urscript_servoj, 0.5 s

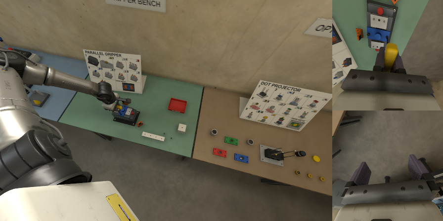R joints -32 103 7 120 88 -63 35, 368 -455 409, 0 0 -100, 0 -100 0, 94. L joints -3 88 -49 109 -116 43 152, 254 522 210, 0 0 -100, -86 -51 0, 17. Torso joints 673. Base. Head 45 64. Camera 204 44 941, 31 31 -90, 71 -71 0
servoj([-0.5554, 1.8053, 0.1307, 2.0982, 1.5279, -1.0948, 0.6181]) # right
rq_move(0) # right
servoj([-0.0583, 1.5298, -0.8522, 1.8999, -2.0186, 0.7437, 2.6461]) # left
rq_move(208) # left
set_torso([0.673])
set_base([0.000, 0.000, 0.0000])
set_head([0.7840, 1.1187])

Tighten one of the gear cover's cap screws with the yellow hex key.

servoj([-0.5495, 1.8030, 0.1278, 2.0977, 1.5280, -1.0988, 0.6159]) # right
servoj([-0.0416, 1.5158, -0.8703, 1.8912, -2.0308, 0.7503, 1.7740]) # left
rq_move(232) # left
